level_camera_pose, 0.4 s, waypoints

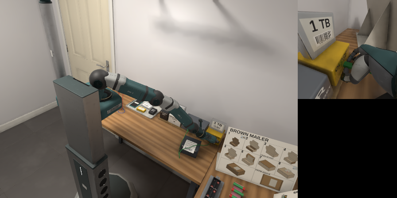R 526 969 979, 37 80 48, 81 -1 -59, 12, tips 15 28 107, 19 66 108, 7 45 63. Base. Camera 1005, 3 54 84, 100 -6 0
R631742495537580548581499441012t500500500i500500500m500500500 B500500500

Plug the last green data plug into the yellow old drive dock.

R631742494537580548580499440012t503501499m500499506
